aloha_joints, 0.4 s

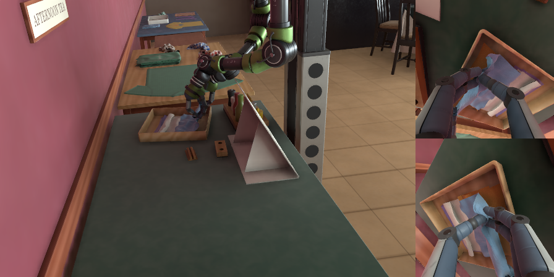R joints -44 -27 94 -69 -64 -76, 335 -172 85, 34 -17 -93, -82 44 -38, 0, tips 0 -6 142, 12 5 144, -12 6 144. L joints -44 -9 91 -34 -60 -107, 376 -5 99, 1 -12 -99, 97 26 -2, 0, tips 0 -2 143, 12 -14 146, -12 -18 144. Torso joints 840. Base. Camera 467 1622 743, -7 -90 -42, -99 11 -7
[-0.766, -0.158, 1.593, -0.601, -1.042, -1.862, 0.00, 0.000, -0.002, 0.143, 0.012, -0.014, 0.146, -0.012, -0.018, 0.144, -0.773, -0.464, 1.643, -1.203, -1.122, -1.330, 0.00, 0.000, -0.006, 0.142, 0.012, 0.005, 0.144, -0.012, 0.006, 0.144, 0.840, 0.000, 0.000, 0.000]

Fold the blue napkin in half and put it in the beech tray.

[-0.756, -0.139, 1.500, -0.715, -0.897, -1.769, 0.00, 0.000, -0.014, 0.135, 0.012, 0.001, 0.141, -0.012, -0.010, 0.142, -0.779, -0.419, 1.535, -1.331, -1.154, -1.176, 0.00, 0.000, 0.004, 0.137, 0.012, -0.003, 0.140, -0.012, -0.003, 0.140, 0.840, 0.000, 0.000, 0.000]
